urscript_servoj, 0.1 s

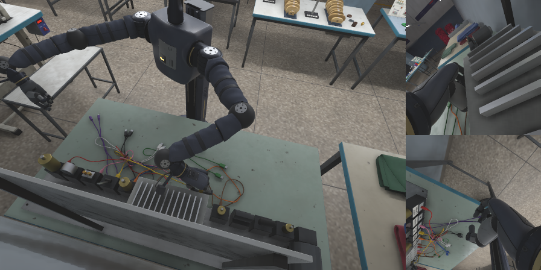R joints 86 29 -81 28 -66 98 -103, 654 -244 155, -24 91 -34, 9 -33 -94, 10, tips 18 29 107, 18 65 108, 6 43 74, -10 41 66, -22 40 59. L joints 92 63 -108 89 56 -112 141, 474 545 98, -3 25 -97, 44 -87 -24, 0, tips 17 -36 105, 18 -58 108, 7 -45 63, -10 -42 57, -22 -41 51. Torso joints 662. Base. Camera 684 678 862, -46 -34 -82, -65 76 5
servoj([1.4939, 0.4987, -1.4149, 0.4885, -1.1456, 1.7114, -1.8021]) # right
rq_move(227) # right
set_thumb([0.018, 0.029, 0.107]) # right
set_index([0.018, 0.065, 0.108]) # right
set_middle([0.006, 0.043, 0.074]) # right
set_ring([-0.010, 0.041, 0.066]) # right
set_little([-0.022, 0.040, 0.059]) # right
servoj([1.6083, 1.1017, -1.8789, 1.5560, 0.9847, -1.9616, 2.4649]) # left
rq_move(254) # left
set_thumb([0.017, -0.036, 0.105]) # left
set_index([0.018, -0.058, 0.108]) # left
set_middle([0.007, -0.045, 0.063]) # left
set_ring([-0.010, -0.042, 0.057]) # left
set_little([-0.022, -0.041, 0.051]) # left
set_torso([0.662])
set_base([0.000, 0.000, 0.0000])

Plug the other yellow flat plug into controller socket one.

servoj([1.4949, 0.4843, -1.4165, 0.4609, -1.1473, 1.7166, -1.8142]) # right
set_thumb([0.017, 0.028, 0.106]) # right
set_index([0.018, 0.066, 0.108]) # right
set_middle([0.006, 0.044, 0.074]) # right
servoj([1.6070, 1.0867, -1.8768, 1.5289, 0.9836, -1.9526, 2.4519]) # left
rq_move(255) # left
set_thumb([0.020, -0.053, 0.096]) # left
set_index([0.022, -0.040, 0.097]) # left
set_ring([-0.011, -0.042, 0.056]) # left
set_little([-0.021, -0.040, 0.051]) # left
